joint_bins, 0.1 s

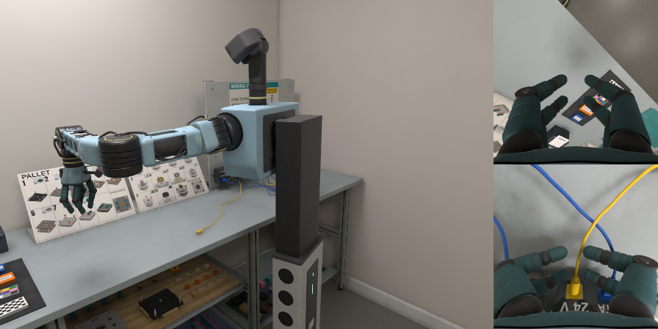R joints 61 62 -85 60 88 -62 -82, 498 -508 52, 7 -1 -100, 18 98 0, 17, tips 19 -17 109, 19 16 109, -19 17 109, -19 -17 109. L joints 70 83 -68 98 88 -92 -50, 436 453 251, 1 0 -100, -42 91 0, 24, tips 18 20 131, 19 -20 131, -19 -20 131, -19 20 131. Torso joints 831. Base. Camera -524 982 626, 52 -82 -25, -84 -53 -2

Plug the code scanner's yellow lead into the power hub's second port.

129 131 128 132 127 127 130 40 128 128 128 128 128 128 128 128 128 128 128 128 128 128 128 128 128 128 128 56 128 128 128 128 128 128 128 128 128 128 128 128 128 128 128 128
